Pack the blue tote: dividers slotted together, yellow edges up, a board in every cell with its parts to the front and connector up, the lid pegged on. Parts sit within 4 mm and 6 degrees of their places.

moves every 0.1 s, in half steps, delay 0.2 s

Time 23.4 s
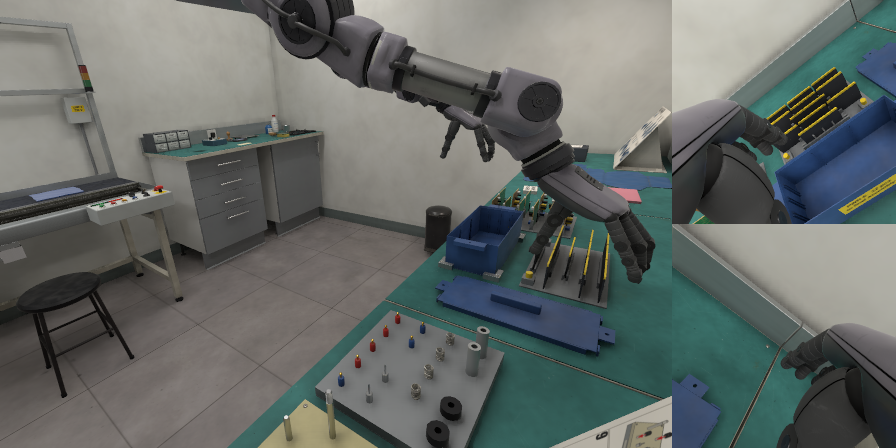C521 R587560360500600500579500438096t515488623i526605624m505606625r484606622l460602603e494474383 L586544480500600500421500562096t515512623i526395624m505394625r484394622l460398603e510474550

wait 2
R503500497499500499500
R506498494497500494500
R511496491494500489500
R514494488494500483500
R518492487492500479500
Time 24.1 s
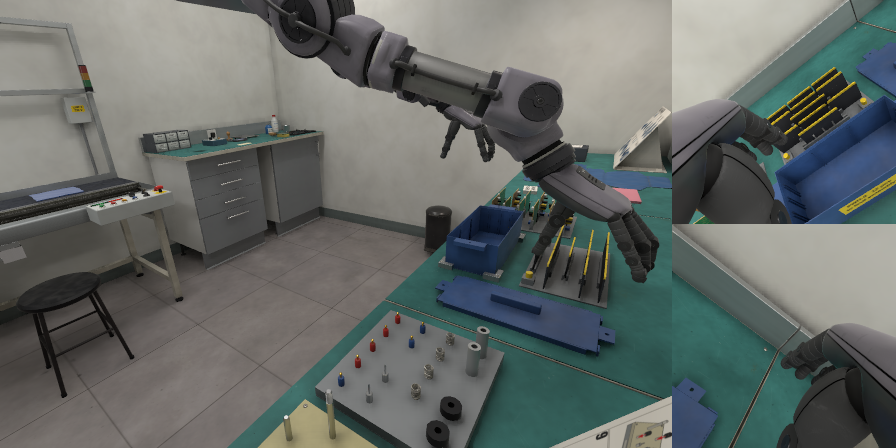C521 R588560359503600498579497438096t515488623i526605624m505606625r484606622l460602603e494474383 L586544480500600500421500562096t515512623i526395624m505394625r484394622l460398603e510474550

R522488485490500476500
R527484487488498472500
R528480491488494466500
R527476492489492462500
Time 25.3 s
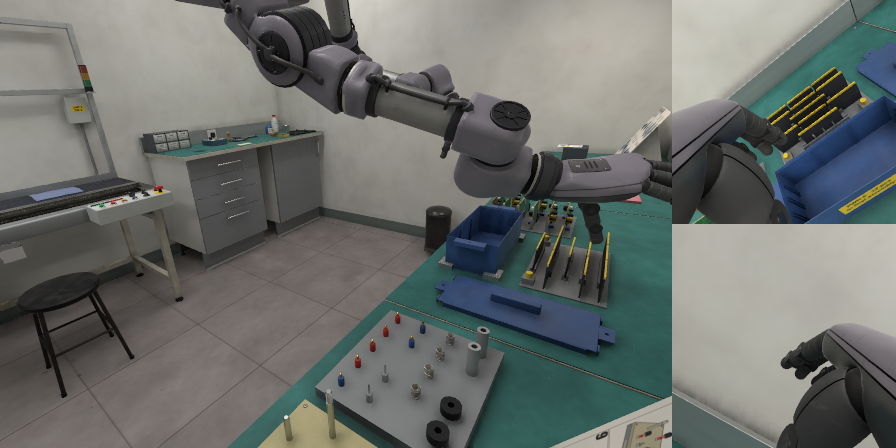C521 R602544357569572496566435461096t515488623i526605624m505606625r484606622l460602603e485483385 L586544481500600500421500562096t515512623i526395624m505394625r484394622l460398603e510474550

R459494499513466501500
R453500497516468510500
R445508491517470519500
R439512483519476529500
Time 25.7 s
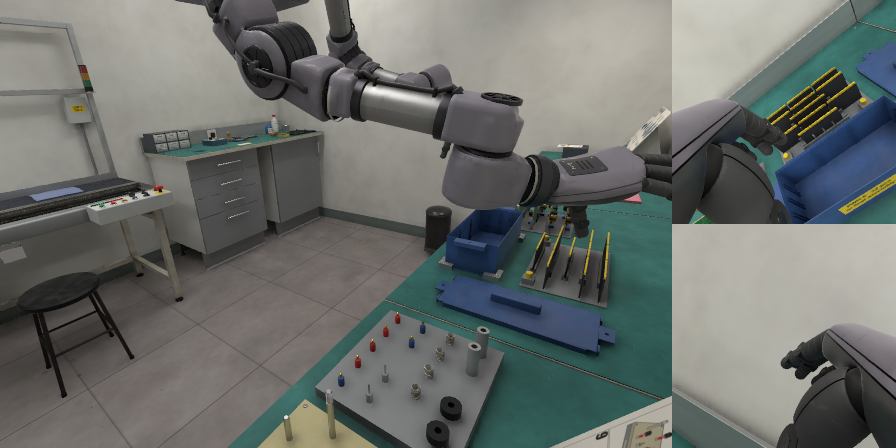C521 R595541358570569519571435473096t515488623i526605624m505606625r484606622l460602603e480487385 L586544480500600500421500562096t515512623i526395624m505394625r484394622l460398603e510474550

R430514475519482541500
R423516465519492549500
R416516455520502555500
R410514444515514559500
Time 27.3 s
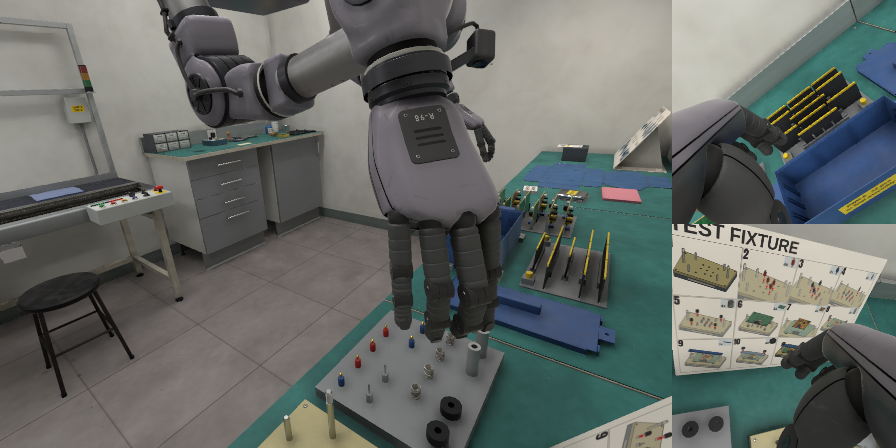C521 R518534314499596529515529406096t515488623i526605624m505606625r484606622l460602603e461496382 L586544480500600500421500562096t515512623i526395624m505394625r484394622l460398603e510474550

R434450473478554509500
R442452480479548508500
R450458486480542506500
R460468490485534505500
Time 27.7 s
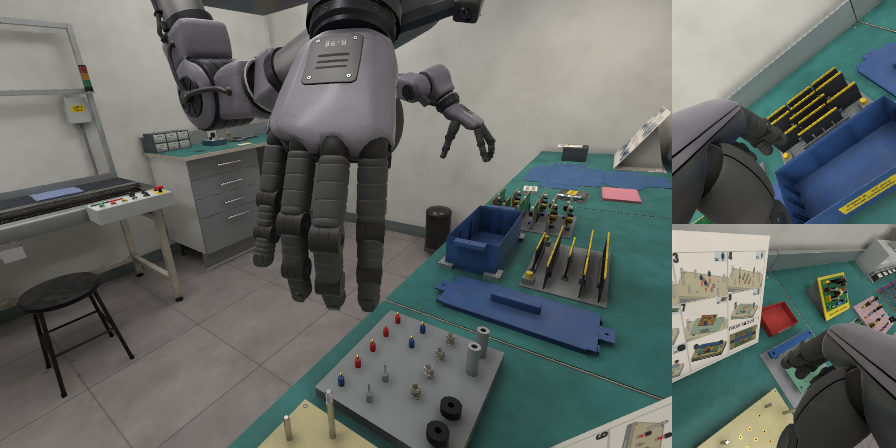C521 R503523307501599514472513405096t515488623i526605624m505606625r484606622l460602603e457497382 L586544480500600500421500562096t515512623i526395624m505394625r484394622l460398603e510474550

R469474492486526503500
R477480495490520502500
R486488497493512502500
hold
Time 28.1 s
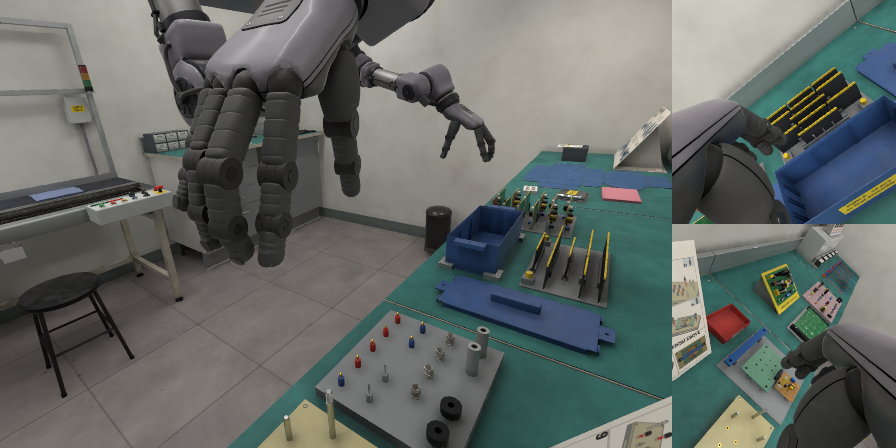C521 R494516304500600502450502413096t515488623i526605624m505606625r484606622l460602603e456498381 L586544480500600500421500562096t515512623i526395624m505394625r484394622l460398603e510474550

hold
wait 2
R500500500 Lr500505501
Lr502528499l503515506
Lr505560477l510545501
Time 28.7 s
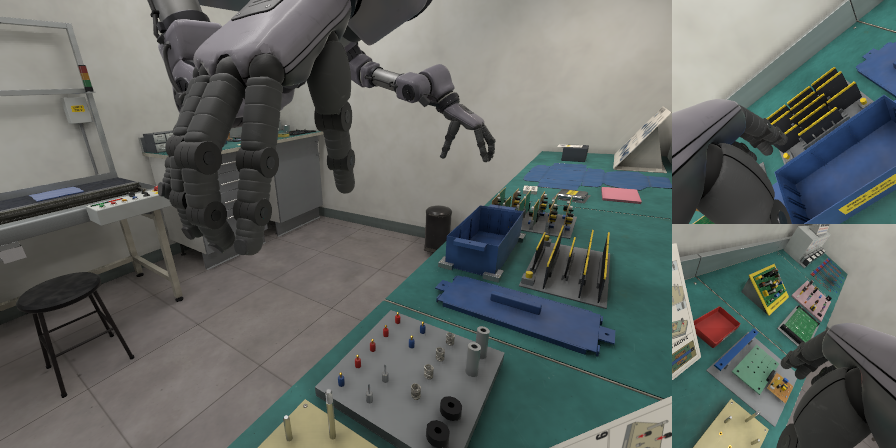C521 R493515304500600500447500415096t515488623i526605624m505606625r484606622l460602603e456498381 L586544480500600500421500562096t515512623i526395624m505394625r484394622l460398603e510474550

Lr504559452l513563477
Lr502535451l509547453
Lr500509466l504521459
Ll500502479
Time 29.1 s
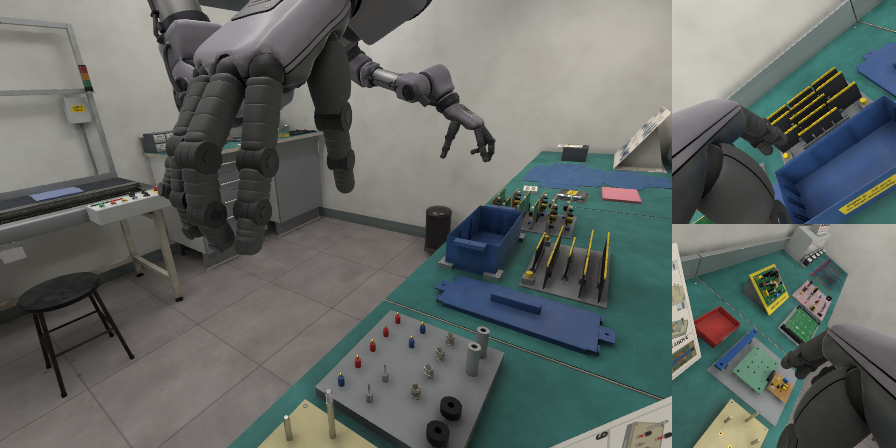C521 R493515304500600500447500415096t515488623i526605624m505606625r484606622l460602603e456498381 L586544480500600500421500562096t515512623i526395624m505394625r489451601l470442604e510474550

Lr500500494l500501494
L503500497l500499496
L510502490t500495502i500502501m500503501r500500498l500499496
L519502477t500499500i500501500m500501500r500501500l500499498
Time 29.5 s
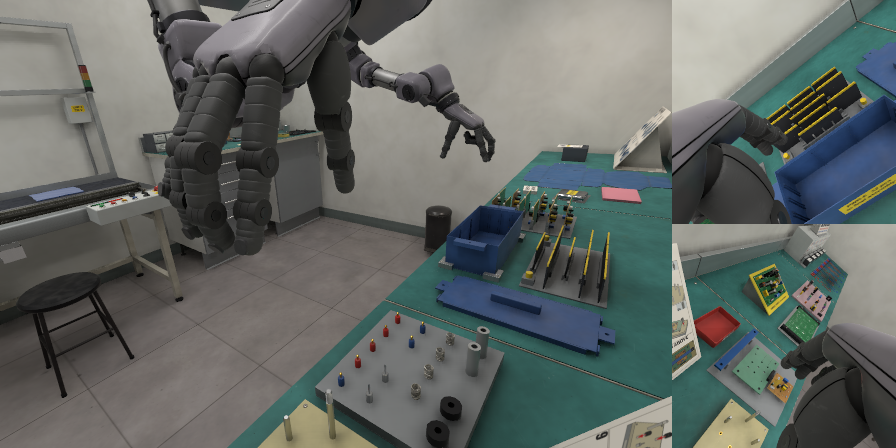C521 R493515304500600500447500415096t515488623i526605624m505606625r484606622l460602603e456498381 L586544480500600500421500562096t515512623i526395624m505394625r489460567l473464563e510474550

L533500460t500497501i500503501m500504500r500501500
L543498450t500496500i499506500m500506499
L547498445t500492501i499507501m500509500r500499500
L548500444t500491500i499507500m500510500
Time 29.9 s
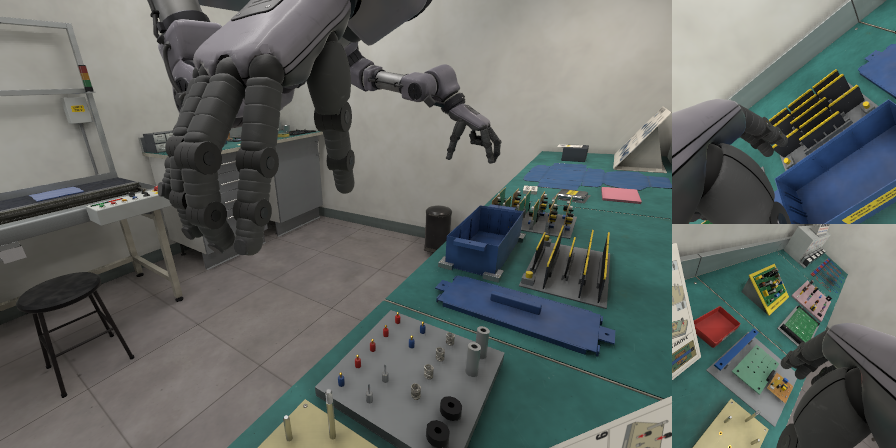C521 R493516304500600500447500415096t515488623i526605624m505606625r484606622l460602603e456498381 L590544476500600500421500562096t515510624i526396625m505396626r489460566l473463560e510480544

L548502444t500491500i499507500m500505500
L550502445t500495500m500506500
L547500448t500494500i499507500m500505500
L547500448t500493500i499508500m500507500
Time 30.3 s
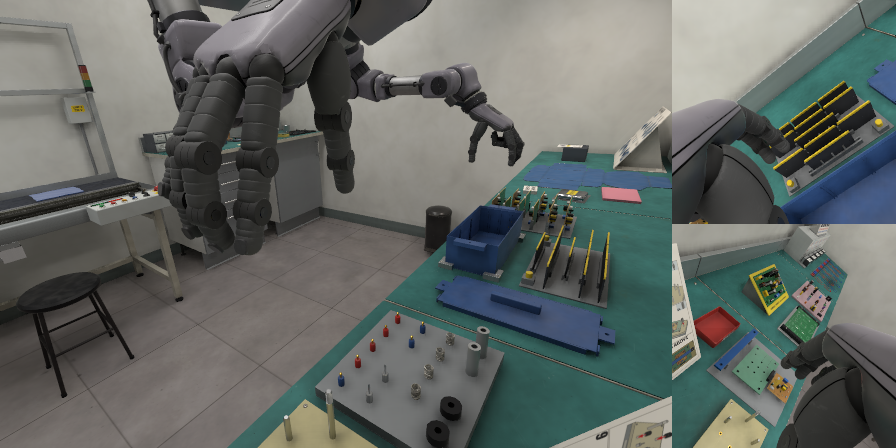C521 R493515304500600500447500415096t515488623i526605624m505606625r484606622l460602603e456498381 L600544465500600500421500562079t515500624i525406626m505407625r489460566l473463560e515491528

L546500447t500490500i499510500m500509500
L547500445t500489500i499511500m500510500
L550498445t500489500i499511500m500511500
L550500448t500490500i499511500m500511500
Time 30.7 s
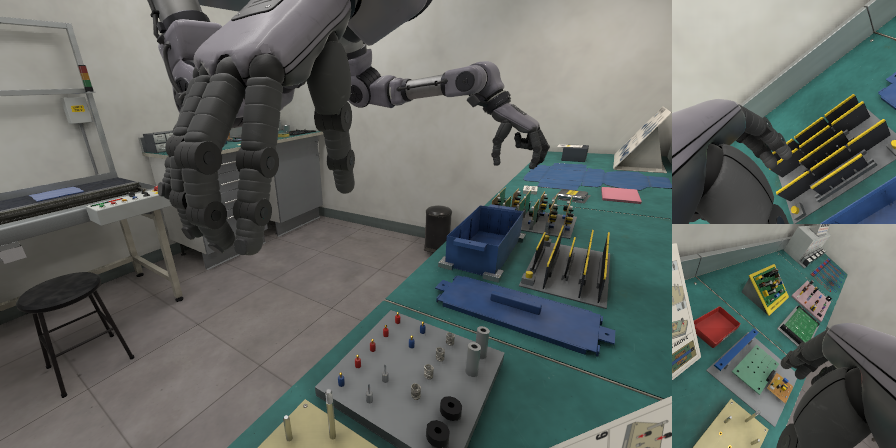C521 R493515304500600500447500415096t515488623i526605624m505606625r484606622l460602603e456498381 L609545454499600500421500562062t515492624i524416626m505414625r489460566l473463560e521496511

L550500445t500490500i499506500m500511500
L547498445t500491500i499506500m500511500
L543498450t500491500i499506500m500505500
L536500457t500497500i499506500m500505500
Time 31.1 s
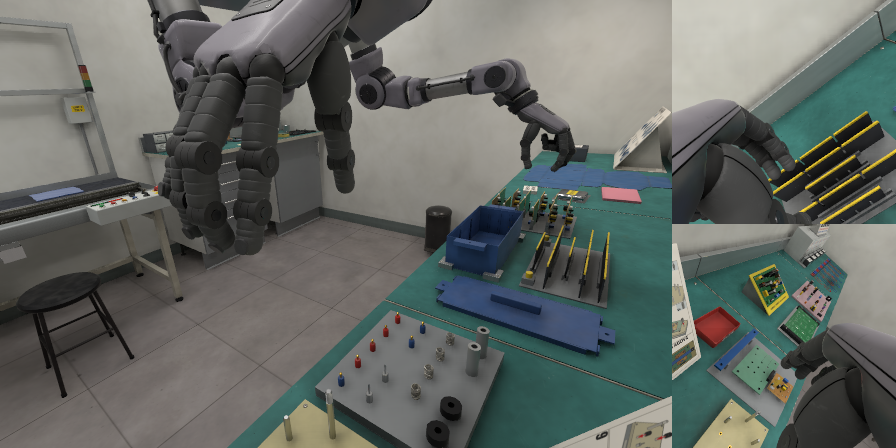C521 R493515304500600500447500415096t515488623i526605624m505606625r484606622l460602603e456498381 L619545443499600500421500562037t515479624i523428626m505427625r489460566l473463560e529497496

L522500471t500496500i499507500m500505500
L514500483t500498499i500503499m500502499
L506500494t501488497i499507498m500505498r500500498l500500498
Lt500499500i500501500m500501500r500501500l500499500
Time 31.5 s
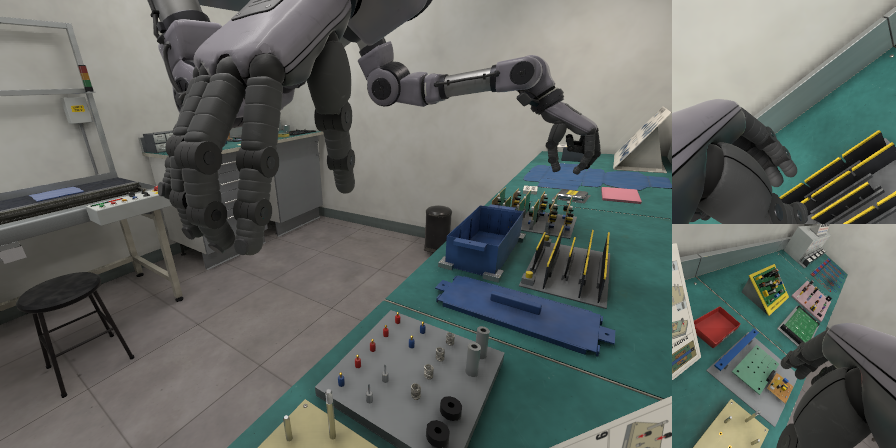C521 R493515304500600500447500415096t515488623i526605624m505606625r484606622l460602603e456498381 L627545434500600500421500562022t515472625i522435626m505435625r489460566l473463560e535495484

Lt500499500i500501500m500501500
Lt500492498i500505499m500505499r500500499l500500499
R500502500 L500502500t499502500i500499500m500499500r500500501l500500501
R500510500e500508500 L500510500t499503501e500510500
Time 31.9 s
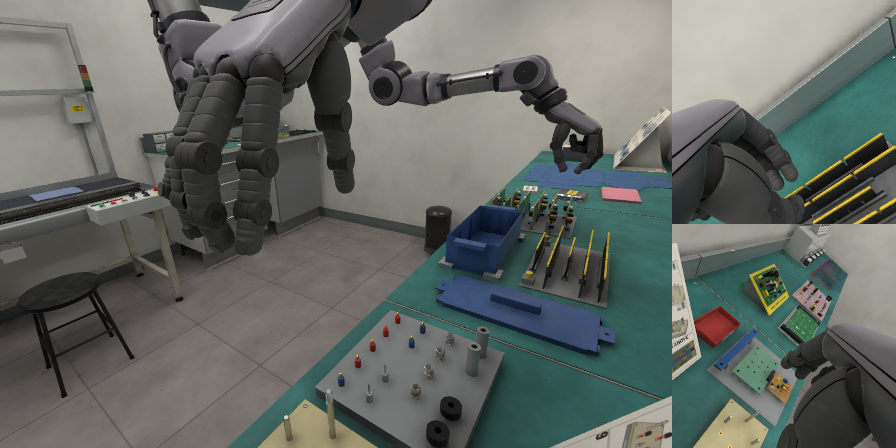C521 R493516304500600500447500415096t515488623i526605624m505606625r484606622l460602603e456498381 L627545433500600500421500562014t516467624i522439625m505438625r489460566l473462559e536495483

R500522500e500522500 L500522500t499506502m500497501r500500501l500500501e500522500
R500536500e500536500 L500536500e500536500
R500548500e499542501 L500546500e500542500
R500554500e497546503 L500554500e499544499
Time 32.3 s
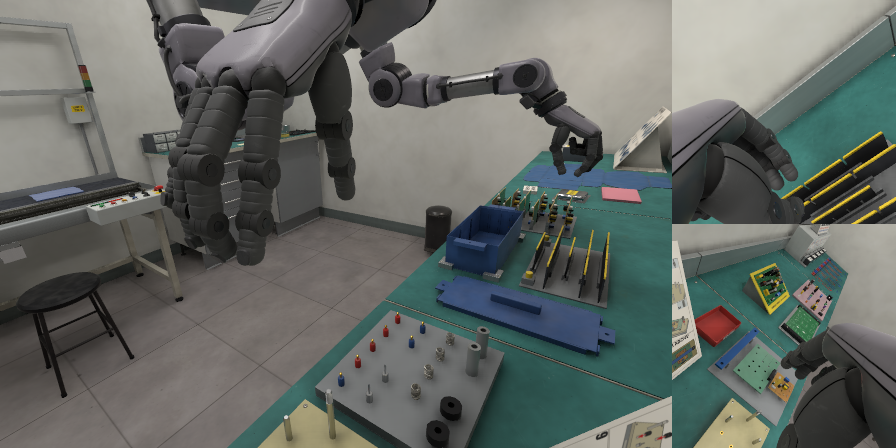C521 R493518304500600500447500415096t515488623i526605624m505606625r484606622l460602603e456500381 L627547433500600500421500562016t515468624i522438625m505438625r489460566l473462560e536497483

R500550500e499546501 L500550500e499544499
R500548500e500544500 L500548500e499544499
R500542500e500544500 L500542500e500544500
R500540500e500542500 L500540500e500544500
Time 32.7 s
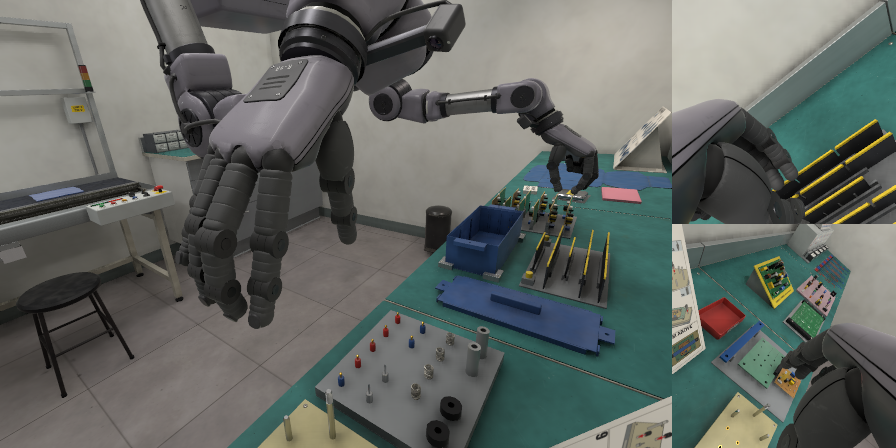C521 R493528304500600500447500415096t515488623i526605624m505606625r484606622l460602603e455509382 L627557433500600500421500562016t514469624i522438625m505438625r489460566l473462560e536506483

R500542500e501544499 L500542500e500544500
R500546500e500544500 L500546500e500544500
R500544500e500544500 L500544500e500544500
R500542500e500544500 L500544500e500544500
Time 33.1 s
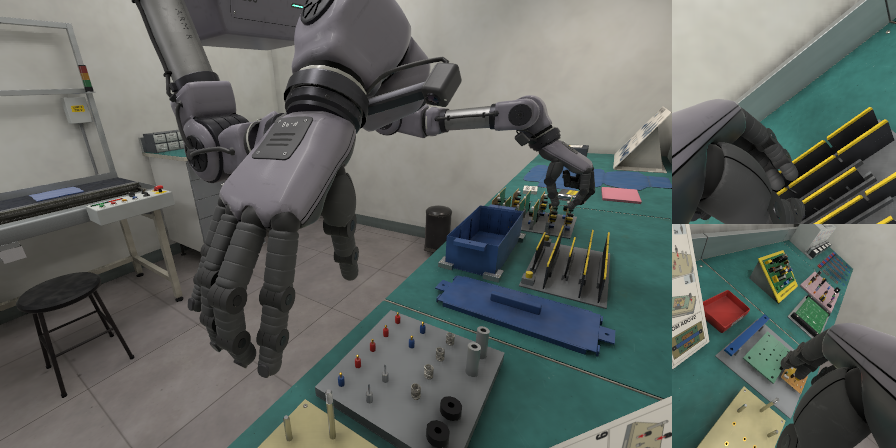C521 R493537304500600500447500415096t515488623i526605624m505606625r484606622l460602603e455518382 L627566433500600500421500562016t514469624i522438625m505438625r489460566l473462560e536515483

R500540500e501542499 L500540500e500544500
R500542500e500542500 L500542500e500542500
R500542500e501542499 L500542500e500544500
R500534500e503542497 L500534500e500544503
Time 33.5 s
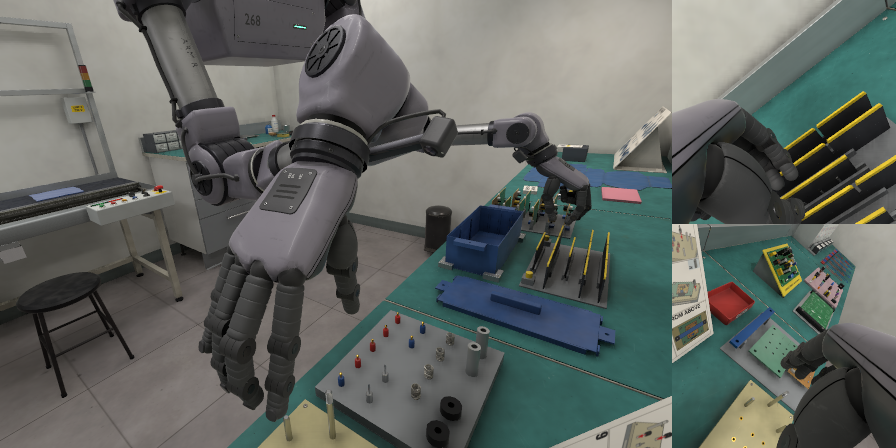C521 R493546304500600500447500415096t515488623i526605624m505606625r484606622l460602603e455527382 L627575433500600500421500562016t514469624i522438625m505438625r489460566l473462560e536524483

R500520500e504532496 L500520500e500534503
hold
hold
hold
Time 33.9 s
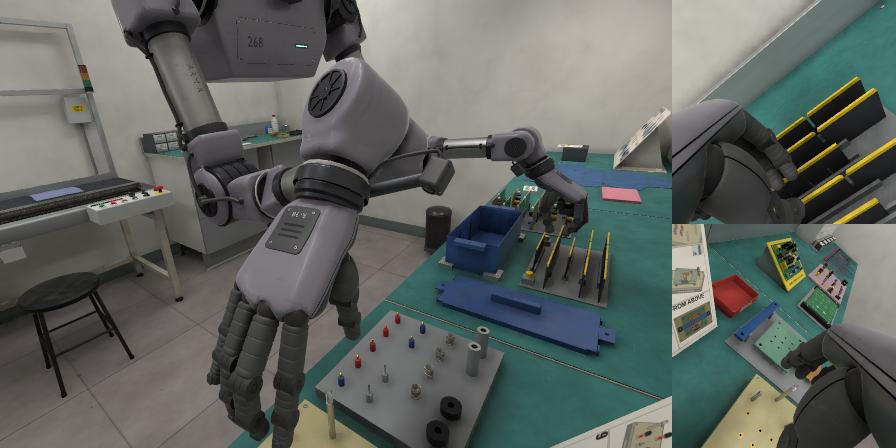C521 R493553304500600500447500415096t515488623i526605624m505606625r484606622l460602603e456535381 L627582433500600500421500562016t514469624i522438625m505438625r489460566l473462560e536532483

hold
hold
L500504500
L500510500t501499500i500501500m500501500
L499518499t501496499
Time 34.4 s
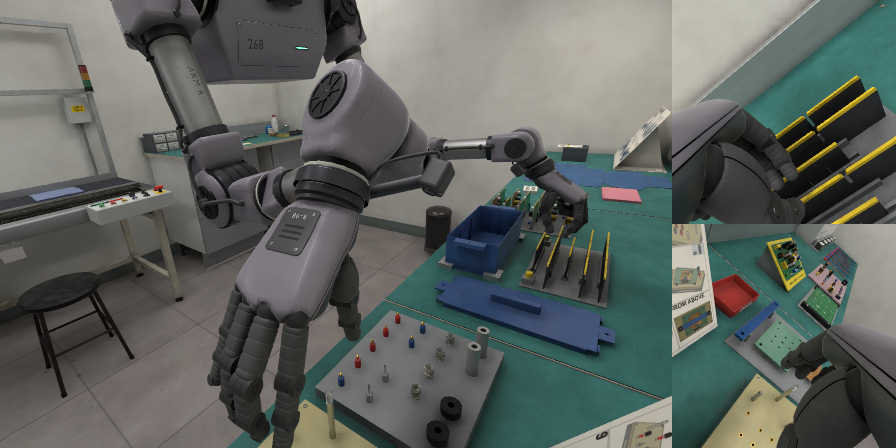C521 R493553304500600500447500415096t515488623i526605624m505606625r484606622l460602603e456535381 L627582433500600500421500562016t514469624i522438625m505438625r489460566l473462560e536533483

L500524497t501492498i500503499m500503499r500500498l500500498
L500528497t500499500i500499500m500499500r500499500l500501500
L500526497t500497500i500501500m500501500r500500499l500500499
L499518499t500503501i500499501m500500501r500500501l500500501
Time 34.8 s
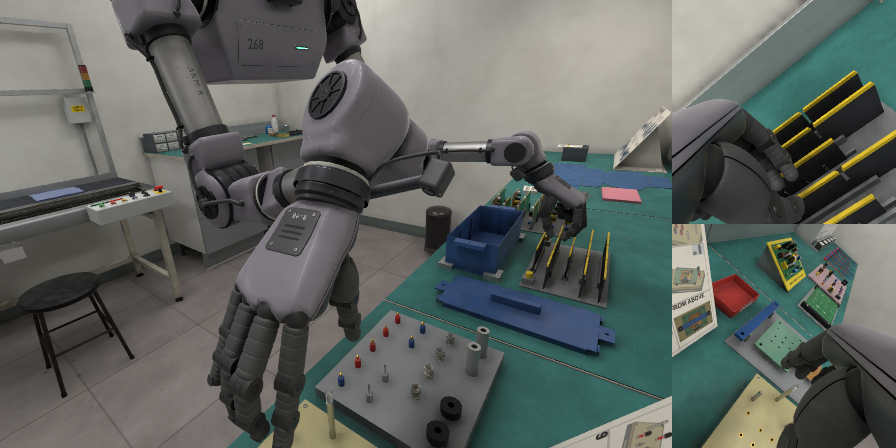C521 R493553304500600500447500415096t515488623i526605624m505606625r484606622l460602603e456535381 L627585433500600500421500562012t515465624i522439625m505439625r489460566l473462559e536533483

L499512499t500499500m500501500
L500506500t500502500i500501500m500501500
Li500501500
hold
